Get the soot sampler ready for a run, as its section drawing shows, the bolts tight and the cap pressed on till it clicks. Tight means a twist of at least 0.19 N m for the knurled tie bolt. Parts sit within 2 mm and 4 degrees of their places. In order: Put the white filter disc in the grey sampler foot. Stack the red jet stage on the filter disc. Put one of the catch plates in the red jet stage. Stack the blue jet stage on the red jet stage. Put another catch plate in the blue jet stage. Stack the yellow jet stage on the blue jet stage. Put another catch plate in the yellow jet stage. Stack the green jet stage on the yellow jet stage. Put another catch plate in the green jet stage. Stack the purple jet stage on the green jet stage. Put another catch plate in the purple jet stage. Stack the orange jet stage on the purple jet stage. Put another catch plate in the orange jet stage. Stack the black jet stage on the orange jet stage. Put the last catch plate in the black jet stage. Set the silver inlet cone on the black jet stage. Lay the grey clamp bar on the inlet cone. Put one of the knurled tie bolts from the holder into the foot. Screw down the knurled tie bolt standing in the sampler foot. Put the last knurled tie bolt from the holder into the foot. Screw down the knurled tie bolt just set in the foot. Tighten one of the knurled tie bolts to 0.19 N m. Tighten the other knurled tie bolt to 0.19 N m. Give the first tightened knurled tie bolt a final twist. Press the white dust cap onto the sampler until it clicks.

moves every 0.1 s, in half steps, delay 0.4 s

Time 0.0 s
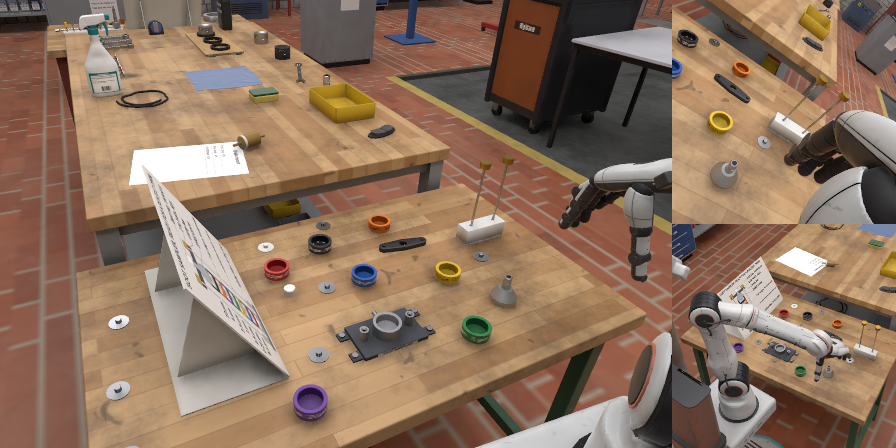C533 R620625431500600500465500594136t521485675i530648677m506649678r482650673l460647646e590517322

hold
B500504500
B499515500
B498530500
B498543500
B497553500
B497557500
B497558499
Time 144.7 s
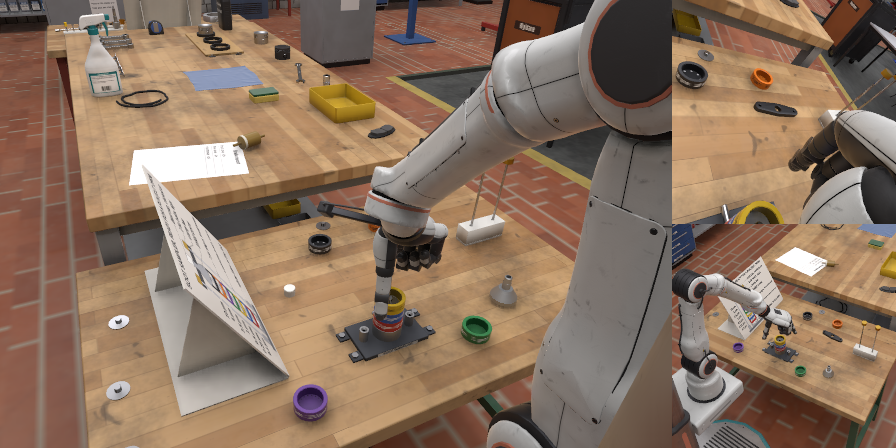C533 R529648430500600499534500594096t521485675i521643678m509562605r486558594l470555584e552516325

Rt500505500i500504498
Rt500504500i500505498
Rt500505500i500506497
Rt500505500
Rt500505500i500509498
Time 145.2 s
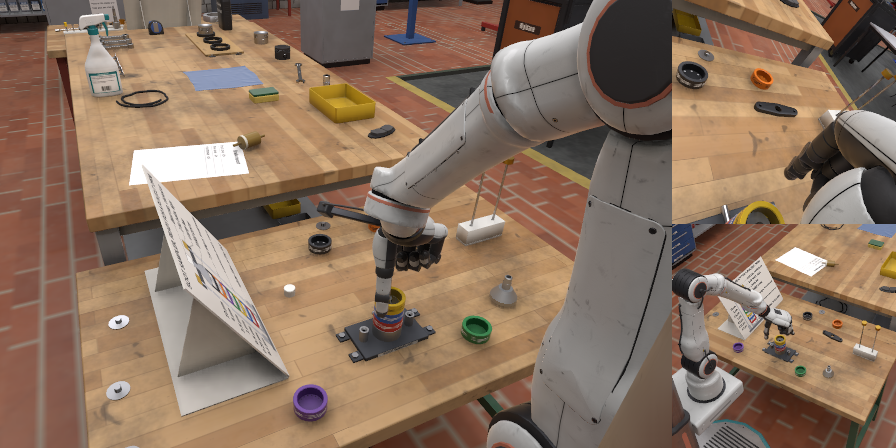C533 R528648430500600499534500594079t521496677i522632681m509562605r486558594l470555584e552516325

Rt500505500
Rt500505500
Rt500505500
Rt500504500i500503499
Rt500504500
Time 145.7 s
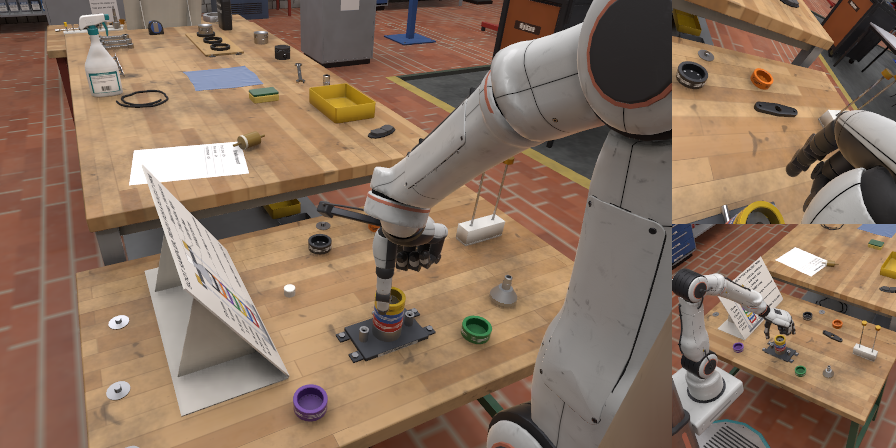C533 R528648430500600499534500594077t522502677i522639678m509562605r486558594l470555584e552516325

Rt500504500
Rt500504500
hold
Rt500503500
Rt500503500
hold
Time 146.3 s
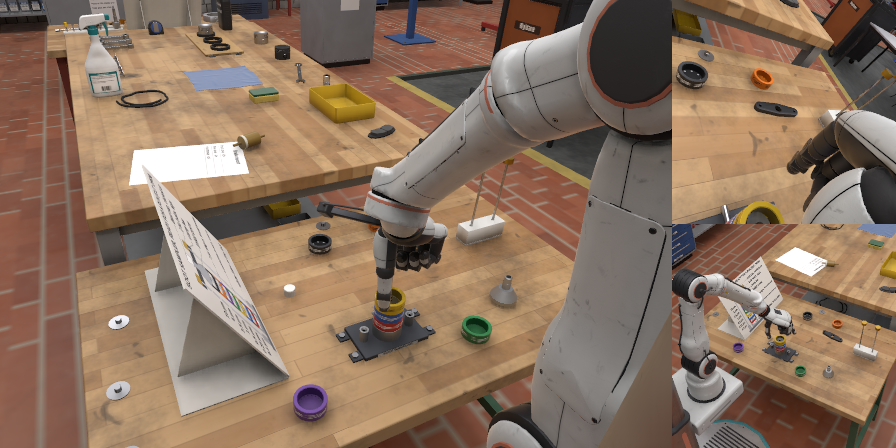C533 R528648430500600499534500594069t522511677i522641679m509562605r486558594l470555584e552516325

Rt500503500
hold
Rt500503500
hold
hold
Rt500502500
hold
hold
Rt499502500
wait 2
Rt500501500
hold
Rt500501500
Ri500498501r500500499
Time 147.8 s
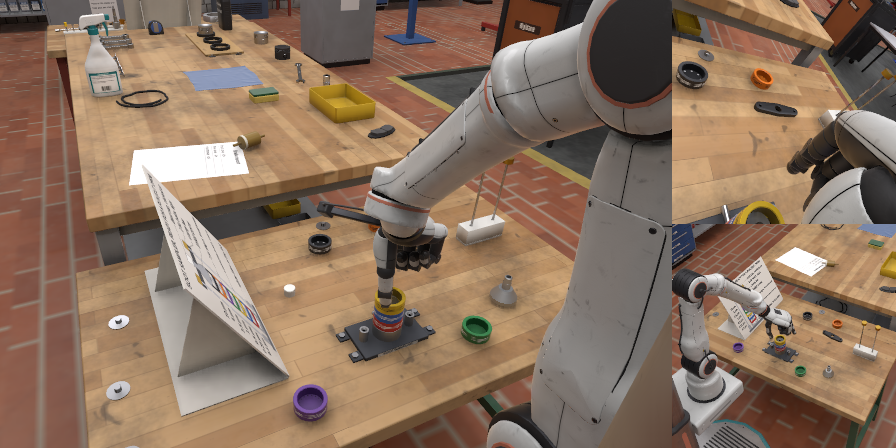C533 R528648430500600499534500594060t521520677i522641678m509562605r486558594l470555584e552516325

Rt500496500i500502499r500499500
Rt500501500i500497500
Rt500501500i500497499
Rt500502500i500495500
Rt500501500i500496500
Rt500501500i500495500
hold
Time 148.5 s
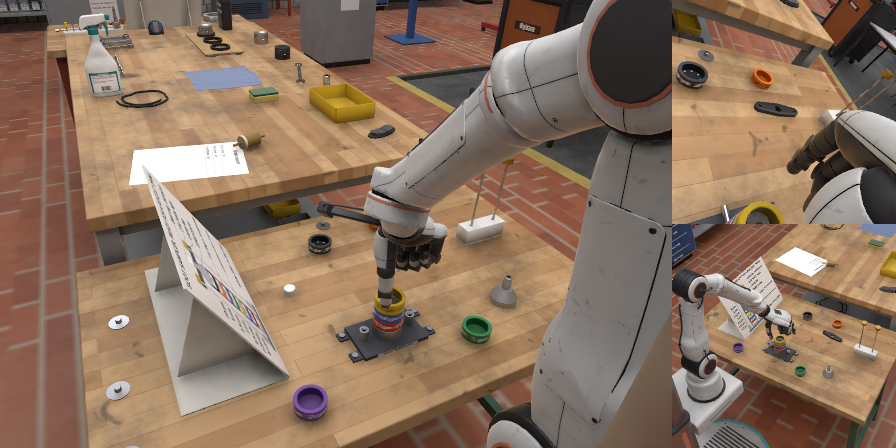C533 R528648430500600499534500594059t521520677i522640678m509562605r486557594l470555584e552516325

Rt500501500i500496500
Rt500501500i500496500
Rt500501500i500495500
Rt500502500
Ri500496500
Rt500502500i500495500
Rt500502500
Rt500502500i500495500
R499500498t500502500i500495500
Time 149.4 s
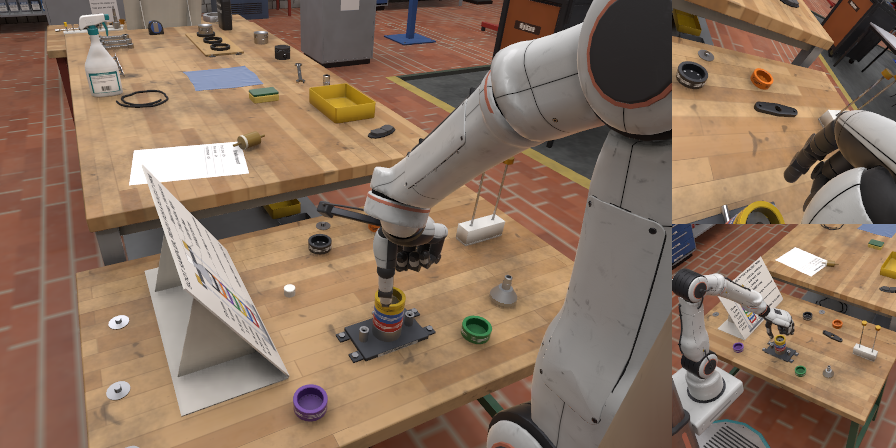C533 R528648430500600499534500594049t521523677i522626678m509562605r486557594l470555584e552516325

Rt500502500
Rt500502500i500495500
R500502500t500502500i500495500
Rt500503500
Rt500503500i500495500
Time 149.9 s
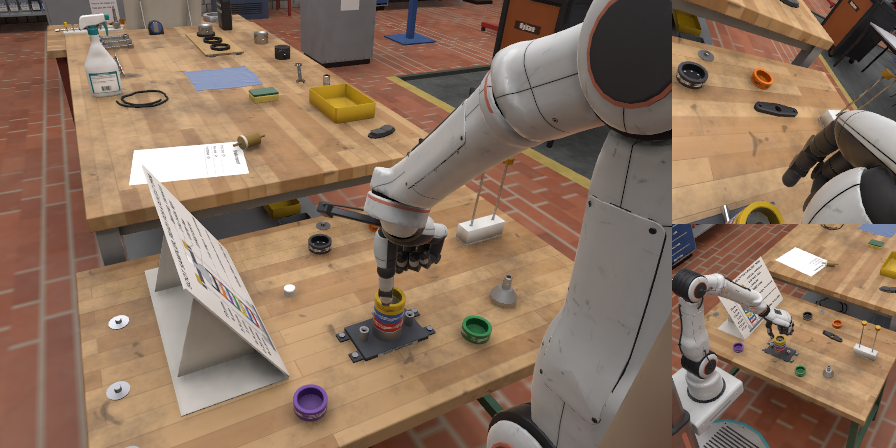C533 R528648430500600499534500594044t521525677i522620678m509562605r486557594l470555584e552516325

R500500500t500503500i500495500
Rt500503500i500495500
R500500500t500504500i500495500
R500500500t500504500i499495500
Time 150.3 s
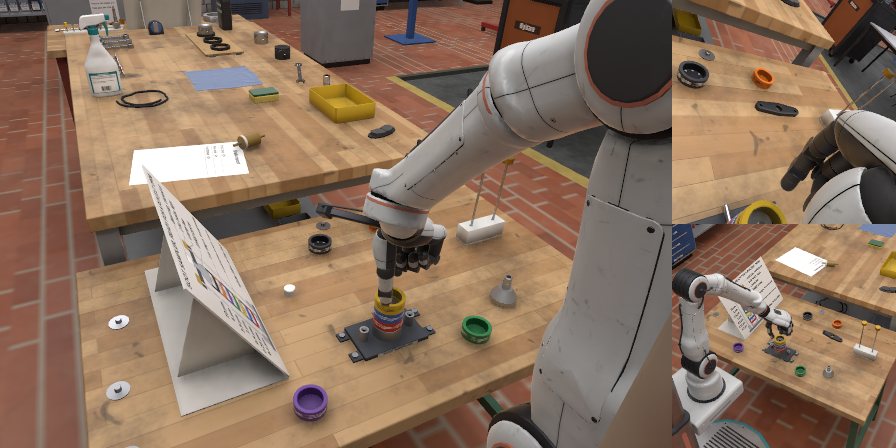C533 R528648430500600499534500594039t521528677i522614678m509562605r486557594l470555584e552516326

Rt500504500i500495500
R499500498t500504500i500495500
R499502498t500504500i500494500
Rt500504500i500495500
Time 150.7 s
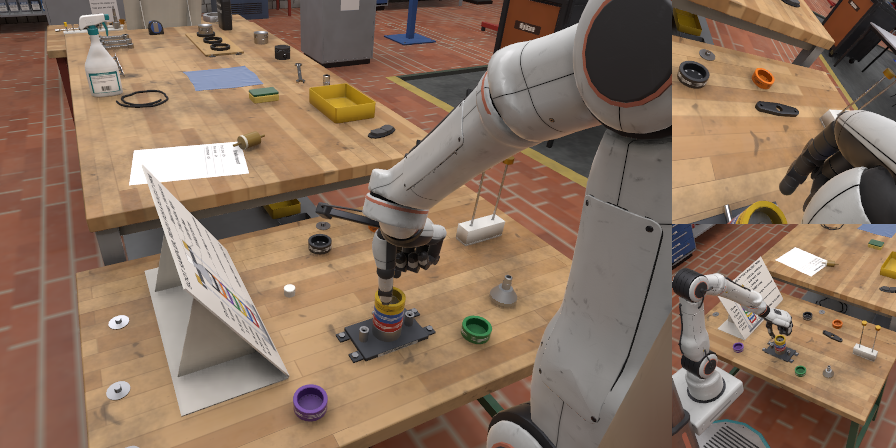C533 R528649430500600499534500594032t522531677i522608678m509562605r486557594l470555584e552516326

Rt500504500i500495500
R500500500t500504500i500494500
Rt500504500
Rt500505500i500494500
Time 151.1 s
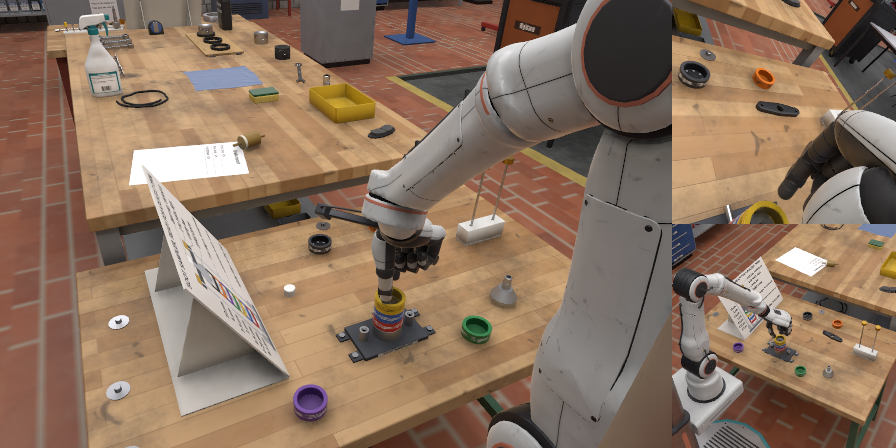C533 R528649430500600499534500594024t521536677i522602678m509562605r486557594l470555584e551516326

Rt500504500i500494500
Rt500504500i500494500
Rt500505500i500494500
Ri500494500
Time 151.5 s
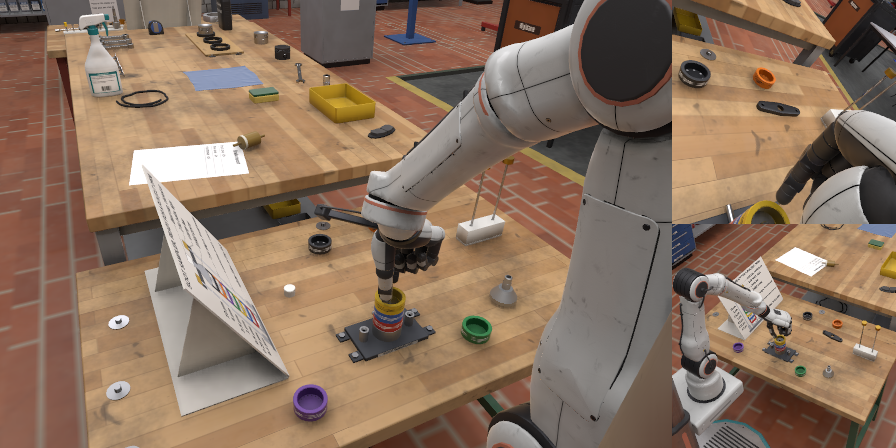C533 R527649430500600499534500594016t522541677i522596678m509562605r486557594l470555584e551516327

Rt499505500i500494500
Rt499505500i500494500
Rt500505500i501494500
Rt501507498i502491498r500501499
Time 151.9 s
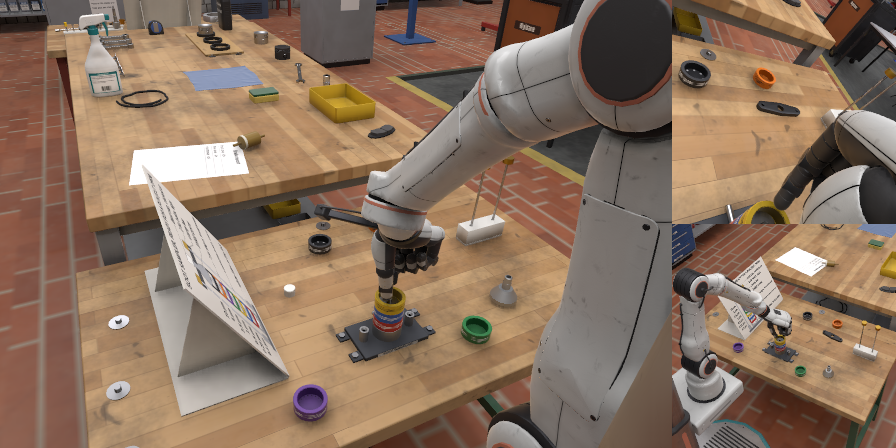C533 R527649430500600499534500594008t522546677i522589679m509562605r486557594l470555584e551516327

Rt501510497i502489497m500500495r500500496l501501496
Rt500504500i500495500m500500501r499500500l500500501
R502502499t499501501l500500501
Rt500502501
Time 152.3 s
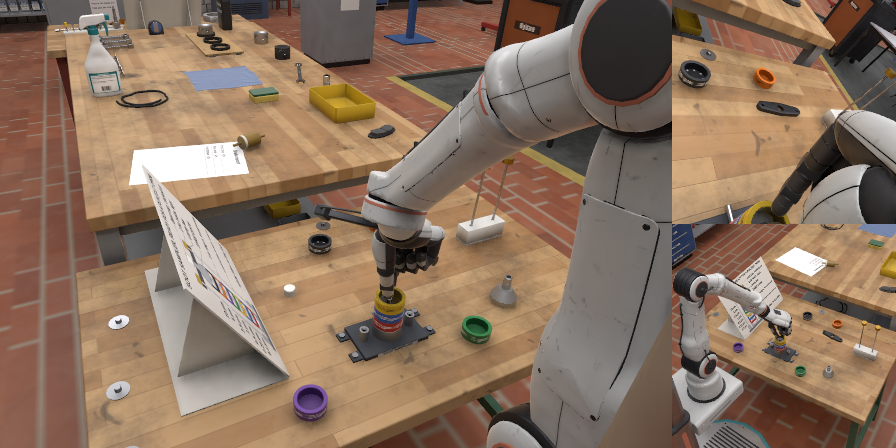C533 R527649430500600499534500594000t521552677i522581679m509562605r486557594l470555584e551516327

Rt500502499i500497499m500500501r500500501
Rt500506498i501493498m500500498r500501498l501500499
R500500500t501510497i502489497m500499495r500500496l501501496
Rt501511497i502488497r500500496
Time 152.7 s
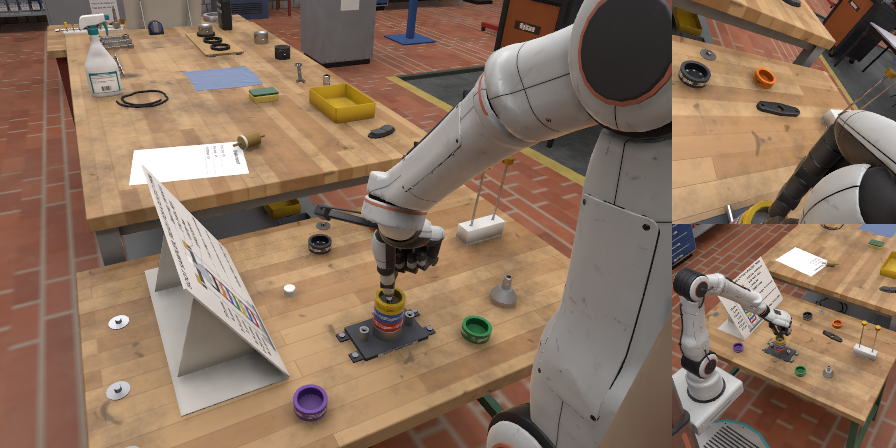C533 R527649430500600499534500594000t521556677i523575679m509562605r486557593l470555584e551516327

Rm500500495r500500496l501501496
R502500499t501508498i501493498m500500495r500500496l501501497
R502502499t501510497i501492497r500501496l501501497
R502504499m500500496r500501496l500501497
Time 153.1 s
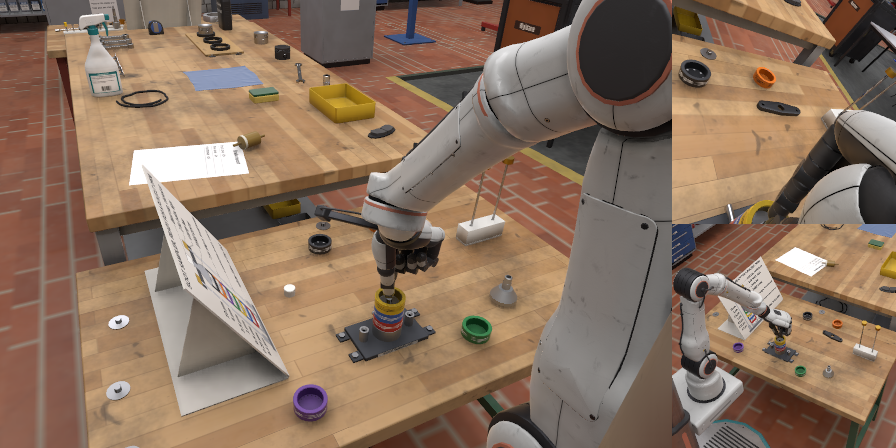C533 R527650430500600499534500594000t521557677i524574679m509561602r486557591l470556582e551517327

R502504499t501508498i501493498m500501496r500501497l500501497
R502506499t501511496i502489496r500501497l500501497
R502508499t501510497i502489497m500501497r500501497l500501497
R500508500t501507498i501493498r500502498l500500499
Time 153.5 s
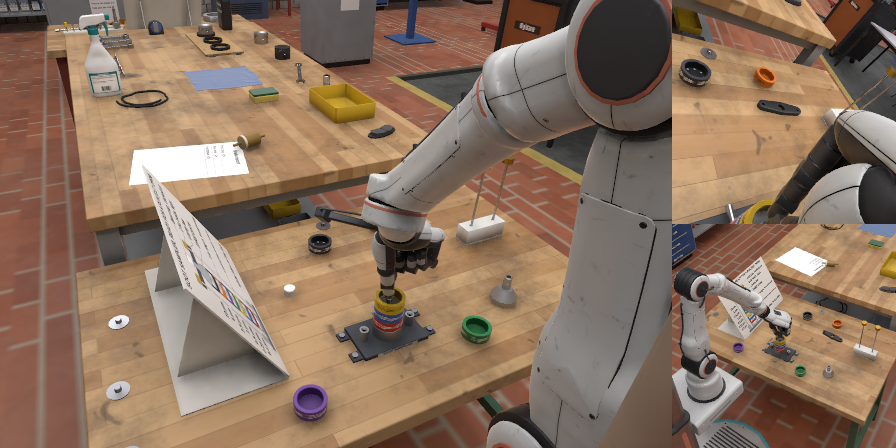C533 R527650430500600499534500594000t521557677i523573678m509561597r486558586l470557578e551517327

R500506500t501510497i501490497m500501499
R502506499t501508498i501493498
R501504497t501506498i501495498m500500502r500500502l501499502
Rm500499505r500499504l501499503
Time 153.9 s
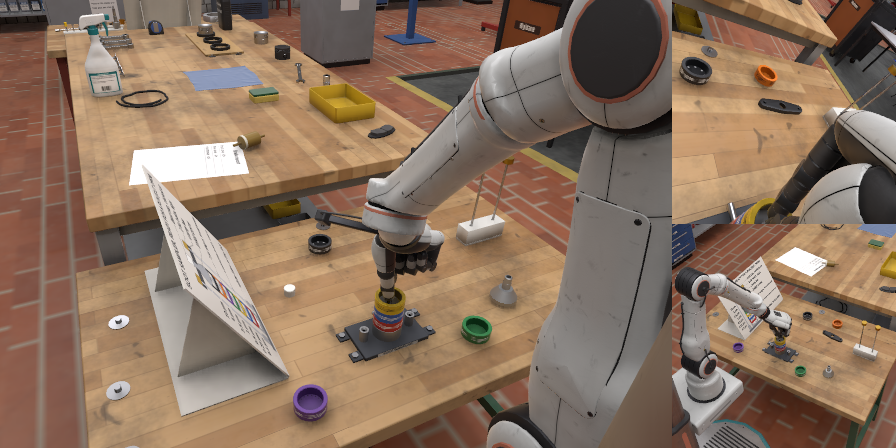C533 R528652430500600499534500594000t521558677i524574679m509563593r486559582l469559574e550517328

R500500500i501496499m500499506r500499505l501499504
R502502499t500504499i499502500m500499507r500498506l501499505
Rt500505499i499501500m500500506r500499506l500499505
Rt500508498i500497499r500499504
